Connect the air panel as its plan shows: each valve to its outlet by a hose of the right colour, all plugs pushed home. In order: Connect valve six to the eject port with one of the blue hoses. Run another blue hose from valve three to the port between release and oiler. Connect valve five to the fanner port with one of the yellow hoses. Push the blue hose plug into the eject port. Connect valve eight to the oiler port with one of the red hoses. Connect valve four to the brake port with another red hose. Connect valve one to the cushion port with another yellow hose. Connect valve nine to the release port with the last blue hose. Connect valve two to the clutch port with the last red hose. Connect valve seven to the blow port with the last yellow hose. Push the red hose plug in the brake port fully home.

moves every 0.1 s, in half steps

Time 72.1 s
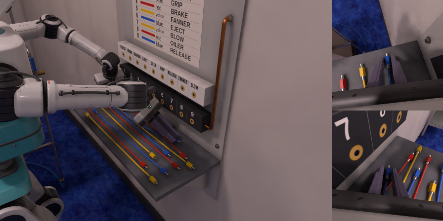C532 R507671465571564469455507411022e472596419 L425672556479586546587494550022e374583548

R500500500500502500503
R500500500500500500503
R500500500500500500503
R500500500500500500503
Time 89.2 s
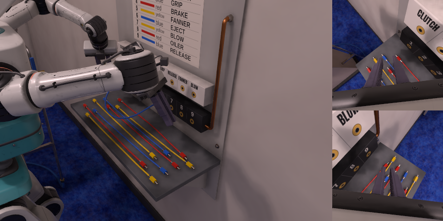C532 R502639444546586477455500411013e480564387 L429632537494588548599500513028e371557545

R510550481502530506500 L482560520496468498500
R510554481502530506506 L484564519496468498500
R509556483504528506500 L486566519496466498500
R507558485504528504500 L485568517498466498500
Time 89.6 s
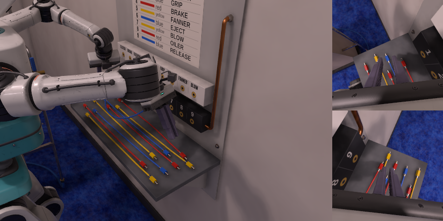C532 R505651440536588469435500424009e481570388 L425647542483589542592499538028e372565547

R507562485504530504500 L487572517498466498500e510536501
R505562488504530504500 L489574517496468498500
R505548492504524504500 L493558513496474498500
R504534496504514502503 L497540506498482498500
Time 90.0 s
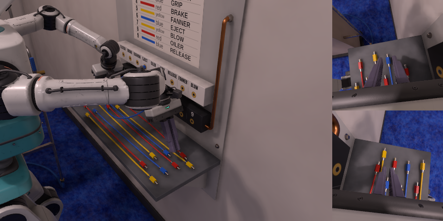C532 R506663438526590465421499438009e482577390 L424661545475590535581500558028e374574547

R502516498504506500503 L500520502500492498500
R500504498502502500503
R500498500500500500503 L500498500500500500500
R500500500500500500496
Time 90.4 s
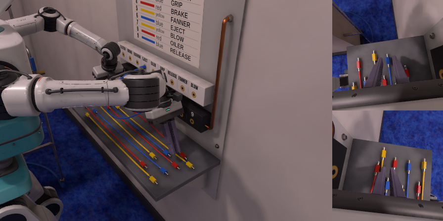C532 R506665438526590466420500440006e482578390 L424663545475590534580500560028e374575547

R500500500 L500500500
hold
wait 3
R498498498
R496496498
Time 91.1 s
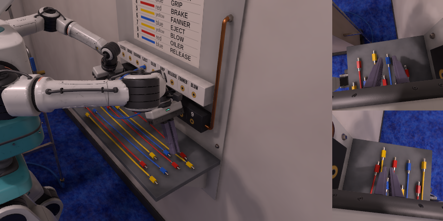C532 R505665437526590466420500440006e482578390 L424663545475590534580500560028e374575547

hold
hold
R500512502 L500504500
R498526502 L500506500
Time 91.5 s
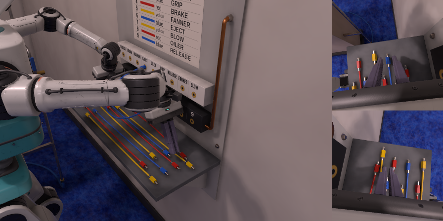C532 R505665438526590466420500440006e482578390 L424663545475590534580500560028e374576547

R498530500 L500508500
R500526500 L500508500
R498520500 L500510500
R498514502 L500510500
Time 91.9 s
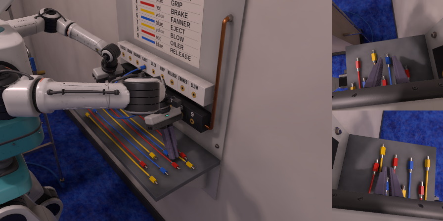C532 R505671438526590466420500440006e482581391 L423665545474590534580500560028e375577547

R500506502 L500508498
R500502500500500500517 L500508498
L500508500
R498500500 L502508500
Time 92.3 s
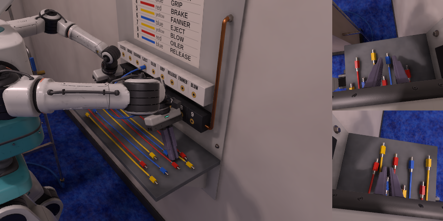C532 R505672438526590466420500440008e482582392 L423667545474590534580500560028e375578547

L502510500
R498500500 L500510500
R498500500 L498508502
R496500502 L498508500
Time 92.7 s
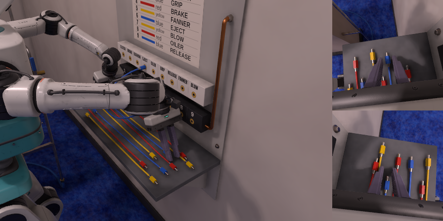C532 R504672438526590466420500440023e482582392 L424669545475590534580500560028e375579546

R491500509 L500508500
R485500517 L500508500
R482500520 L500508500
R482500520 L500508500
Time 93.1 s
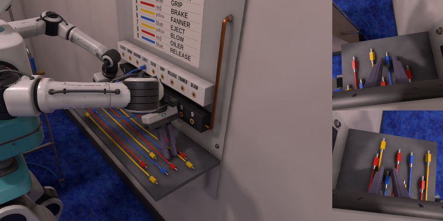C532 R502672441526590466420500440023e481582394 L423671545475590534580500560028e376580546

R484500521 L500508500
R486500521 L500508500
R487500517 L500508500
R491500509
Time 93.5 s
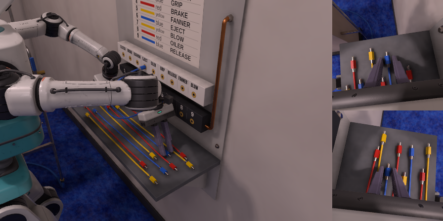C532 R498672445526590466420500440023e481583399 L423672545474590534580500560028e376581546

R496500504
L500500500
hold
hold
R500500500500500500477 L500500500500500500472
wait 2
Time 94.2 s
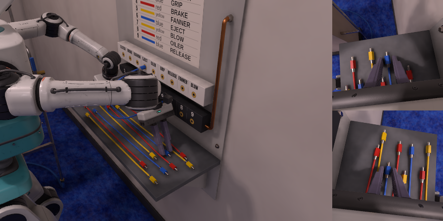C532 R498672446526590466420500440023e481583399 L423673545475590534580500560028e376581546

hold
hold
hold
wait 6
R498476498 L498474496
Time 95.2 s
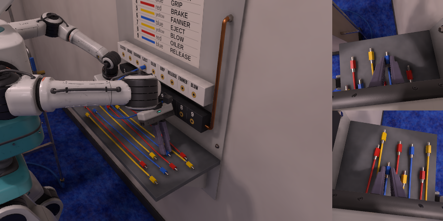C532 R498672446526590466420500440014e481583399 L423673545475590534580500560014e376581546

R494452497500498500500 L495450492500502500500
R485446489500496500500 L487446485500506500500
R472452478498492500500 L474454476500510502500
R449466462498486500500 L451468460500516502500
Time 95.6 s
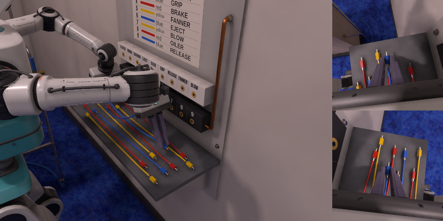C532 R494661443527590467423500437014e482577394 L420662541477590536583500556014e372574548

R429478448498478500500 L431478445500520500500
R436480453498474500500 L438480451500524500500
R453470466498472500500 L457474463500528502500e478474506
R471450484498470502500e498464472 L478460476500530504500
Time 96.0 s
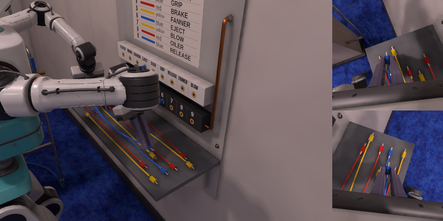C532 R481655434534590473437501423014e482574384 L408657531485590540592498539014e365569552

R480426498498468502500 L492444481498532504500
R482410505498466500500 L501436482498534502500
R483410509498464500500 L506440481500536500500
R487420515498466500500 L513452483500536500500
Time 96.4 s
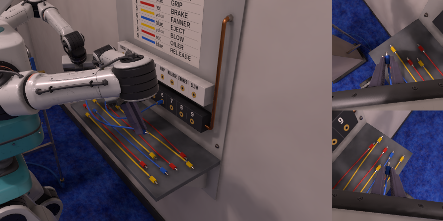C532 R476637435540590483459500409014e480563379 L407643527495590543599499513014e361561552

R490434519500466500500 L517468485500534500500
R492446525500466500500 L523482488500532496500
R496452530500466500500 L529488490500534494500
R501456538498466500500 L537492491497534492500
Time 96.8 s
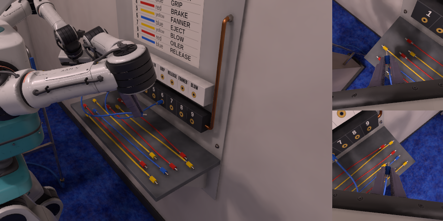C532 R475624440543590494485500401014e479558377 L412638524508590542599497486014e360558552

R504458544500466500500 L544492492497534490500
R506464548500466500500 L546494494497536490500
R508468551500466500500e495486506 L550494494497536490500
R509472555500466500500e495488510 L554496496495534490500
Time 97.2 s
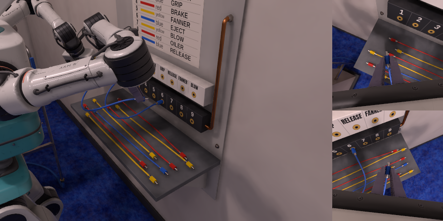C532 R476615451543590504511499401014e478554379 L422637523525590536591490460014e356559553

R509478557502466500500e499494514 L558496495495532490500
R511486557502468500500 L560496493495530490500
R513494557500470500500 L562500493495530490500
R515500563500470500500 L566508497495530490500
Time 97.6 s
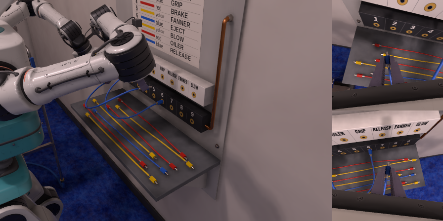C532 R479612463540590515536499407014e478554383 L435636521538589524578483440014e355562554

R520504569502472500500 L572516500495528490500
R526508574502472500500 L582522501493528493500
R528512576502474500500 L587528503494526495500
R525512564502480500500 L570526502496520494500
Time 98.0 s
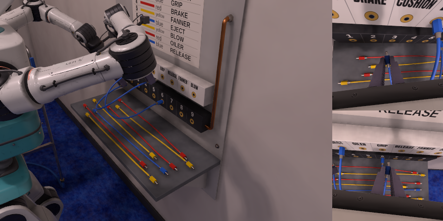C532 R485614479536591523555500416014e479557392 L453641521546588511563476426014e360567554

R518510545502486498500 L548518502496514494500
R508504521 L524508500
hold
L500500500
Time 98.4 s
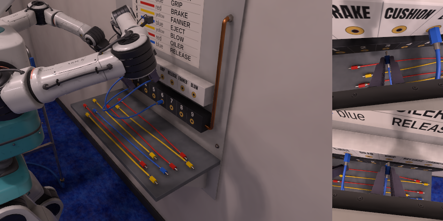C532 R487615486535590526560500420014e479558395 L460644521549587506557473423014e363570553

hold
R500500500
R504500502 L504500504
R508498503 L507498507
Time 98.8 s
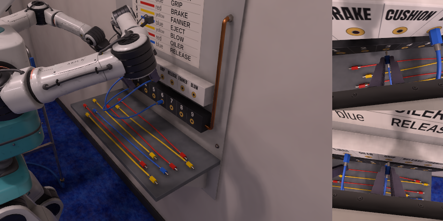C532 R488615486535590526560500420014e479558395 L460644522549587507558473423014e363570553

R506498505 L506498505
R504498504 L504498504
R502498502 L504498502
R504498502 L504500504
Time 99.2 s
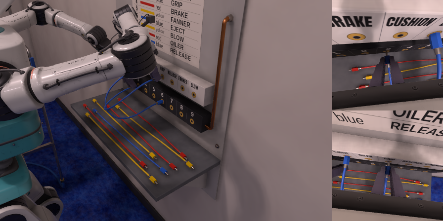C532 R489615486535590526560500420014e479558396 L461643523549587507558473423014e363570553

R504500504 L504500504
R504500504 L504500504
R504500504
R504498502500500500500
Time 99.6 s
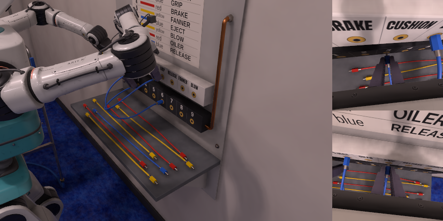C532 R489615487535590526560500420014e479558396 L462643523549587506557473423014e364570552

L502500502502500500500
hold
hold
R504498502 L502500504
R508498503 L506500505
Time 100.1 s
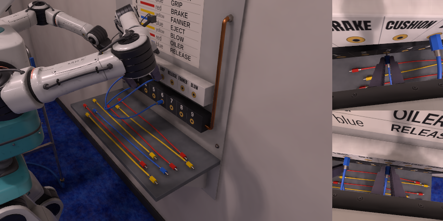C532 R489615487534590526560500420014e479558396 L462643523549587507557474422014e364570552

R510500505502500498500 L509500507
R515500509 L511500509502500498500
R515500509 L511500511e504494498
R517500509502502496500 L513500511502498498500
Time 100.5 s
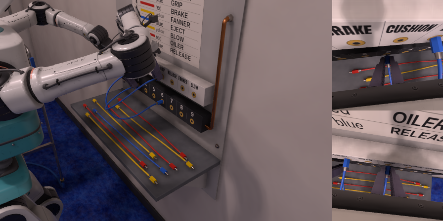C532 R490615488534591526561500420014e479559397 L463643524549587507557474422014e365570552

R519500510 L517500513502498496500
R521500512504502496500 L519500514
R521500514 L521500516504498496500
R521498514504500496500 L519500516504498496500
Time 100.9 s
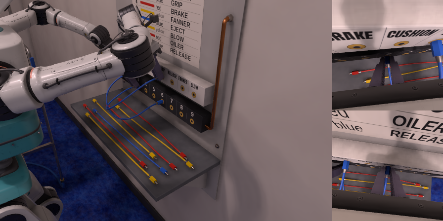C532 R491615489534590526560500420014e478559398 L464643525549587507558474422014e365570552

R523500516 L521498516
R525500516505502494500
L521500516
hold
hold
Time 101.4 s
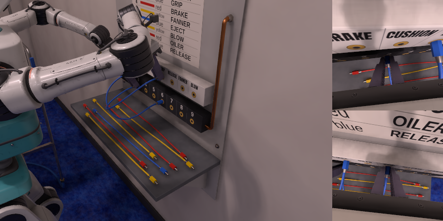C532 R491615489534590525560499420014e478559398 L464643525549587507558474422014e366570551

R521500512 L517498515
R515500511504500496500 L513498511502500496500
R511500507 L509498507
R506500503502502498500 L504498504502500498500
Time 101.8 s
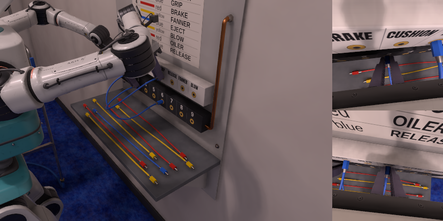C532 R491615489535590526560499420014e479559398 L464643525549587507557474422014e365570552

R502500500502502500500 L500498500500500498500
R500500498 L496498496
R498498496 L496498496500500500500
hold
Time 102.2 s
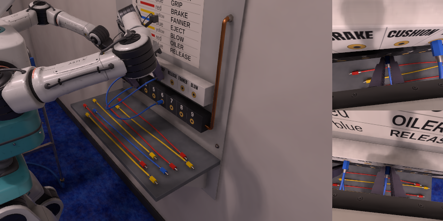C532 R491615489535590526560500420014e479559397 L464643525549587507557474422014e365570552

hold
R498498498500500500500
hold
hold
hold
R498498498
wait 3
R498498498500500500514 L494498497500500502514
L496498496
R500498496498500500500 L496500496
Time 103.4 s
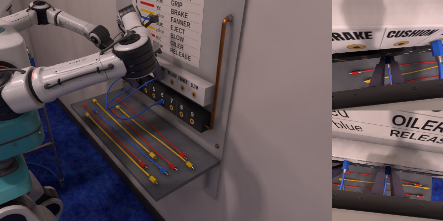C532 R491615489534590527560500420014e479559397 L464643524549587507557474422025e365570552

hold
hold
hold
hold
hold
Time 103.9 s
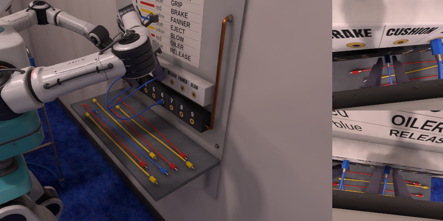C532 R491615488534590526560500420028e479559397 L463643524549587507557474422028e365570552

R498496500 L498494500
R489478493 L488478497
R481460488 L475462494
R479458484500502500500 L469460494
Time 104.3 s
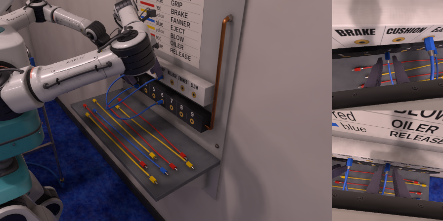C532 R488609486535590526560500420028e478556396 L460637523549587507557474422028e362567553

R482468479 L470468498500498500500
R492486475500506500500 L474486506500494502500
R502502470500514500503 L477498512502490506503
R511508463500520500500 L477504516507484509500
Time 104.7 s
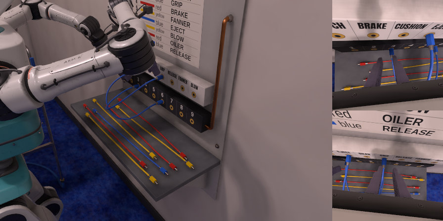C532 R487606480537590523554500416028e478554393 L454635525546588511562477425028e358565554

R518510454500524500500 L477506518507480509500
R524514448498528502500 L476506520507476511500
R527516444498532502497 L476506520509472513495
R531518439500536500500 L478506520509470513500
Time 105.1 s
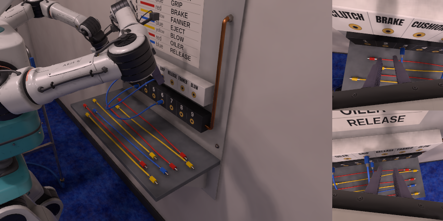C532 R492609468540590514533500406031e479556386 L449636530535590525577487438031e362562552

R533518439500538500500 L478506520507470513500
R533520441498538500500 L477506518507470511505
R534522445498536500500 L477508518507470509500
R532522451500534500500 L479508516505470510500
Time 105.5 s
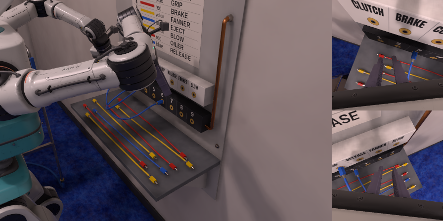C532 R500614455543590502505500400027e479558380 L444637534520591536591497458026e367561549

R528520456500532500500e501504484 L483508513503472508500
R523522462500528500500e499502488 L483510509502474504500
R521524466500528500500 L485512509500476500500e508500495
R522528470500526500500 L487514507500476500500
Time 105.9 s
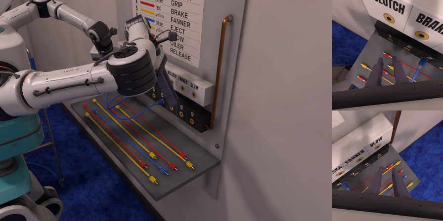C532 R505619447542591493483500402027e479559377 L440640536510591540597499477026e370561547

R522530472500526500500 L487514507500476500500
R520536472500526500500 L486518505500476500500
R518538472500526500500 L487520507500476500500
R518542472500526498500 L487522507500474498500
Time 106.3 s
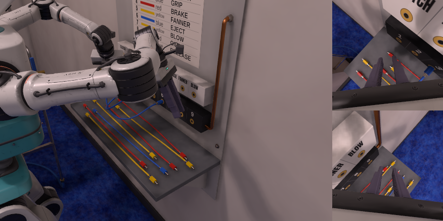C532 R509627441540591485463500407027e480563376 L437644538502591541600499496026e372563546

R518544474502528498500 L488522505500472498500
R518550476502528500500 L488526505500472498500
R518552478500526500500 L488528505500472498500
R516552479500526498500 L488530505500472498500
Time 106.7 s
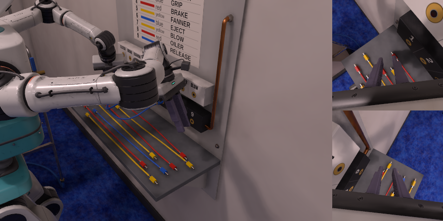C532 R513639435536590477444501417027e481568377 L435650539495591540598498518026e374566546

R516554479502528498500 L490530503500472496500
R516558481502528500500 L492532503500470496500
R515562485502528500500 L492534503500470496500
R515564487502528498500 L492534501500470496500
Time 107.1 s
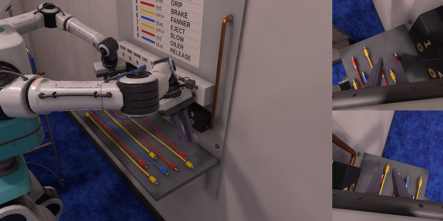C532 R516652431531590470427502432027e482574379 L433657539488592538591495540026e376571546

R513562487502526498500 L494532498500470494500
R509550491502520498500 L496526498500476496500
R508532495500512498500 L498518500500486498500
R504514500500506500500 L498508500500494498500
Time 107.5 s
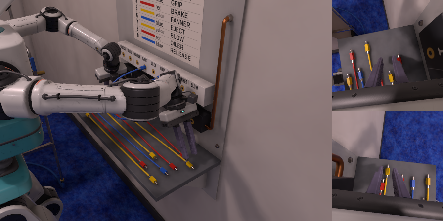C532 R518662430527590466418503442027e482579382 L432662539485592536584493554026e377575545

R500504500
L500500500
hold
hold
L500502500
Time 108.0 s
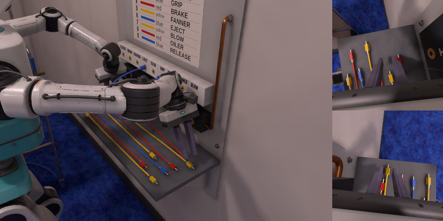C532 R518662430527590467418503443027e482579382 L432662539485592536584493554026e377575545

R500502500 L504506496
R500508500 L505510492
R500514500 L509516487
R498516500 L513518485
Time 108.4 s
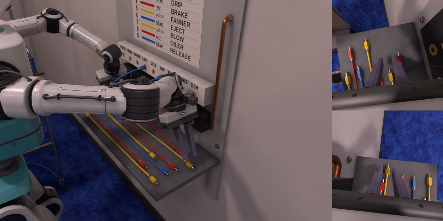C532 R518664430527590467418503442027e482580383 L433665537485592536584493554026e379576544

R498514500 L515518485
R500514500 L513518485500500498500
R500516500 L513516483
R500516500 L515514483
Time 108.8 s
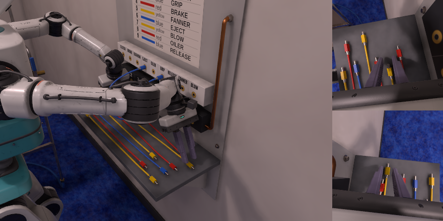C532 R518667430527590467418503442027e482582383 L436669534486592536584492554026e382579541

R500514500 L514514481
R500514500 L514512479
R500514500 L514510477
R500512500 L512508477
